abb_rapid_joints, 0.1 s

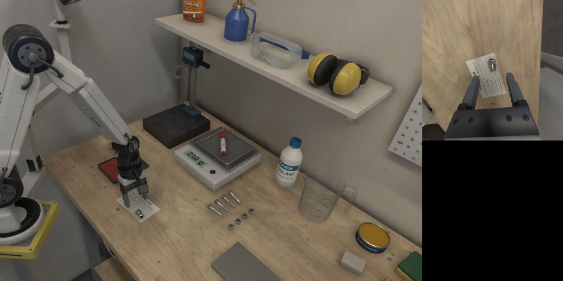R joints -36 19 136 -25 27 109, 378 153 68, 13 -14 -98, -77 -64 -1, 48. Camera 558 -526 820, 3 80 -60, 100 2 8
MoveAbsJ [-36.4,18.9,135.6,-25.0,26.9,109.3], vmax, fine, tool0;
g_MoveTo 48.3;

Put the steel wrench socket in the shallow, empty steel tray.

MoveAbsJ [-35.9,18.8,135.6,-23.9,27.0,108.3], vmax, fine, tool0;
g_MoveTo 53.3;
